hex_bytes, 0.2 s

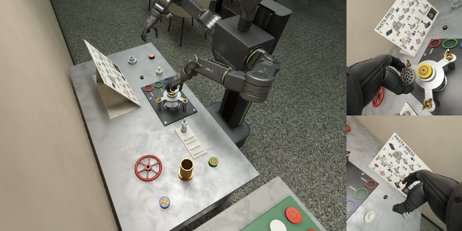R -128 624 1016, 0 100 0, -88 0 -47, 58, tips 12 4 105, 20 75 106, 5 75 106, -8 34 55, -18 33 50. L 8 737 720, 1 100 0, 100 -1 3, 38, tips 13 -15 104, 20 -67 105, 6 -65 105, -8 -36 47, -19 -35 43. Base. Camera 916, 0 80 60, 100 0 0

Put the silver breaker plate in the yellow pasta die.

7FC8008018008008004608008008008008008008008008008008008008008008008EE79E85F805804851B44800800800800800800800800800800800800800800800800800800
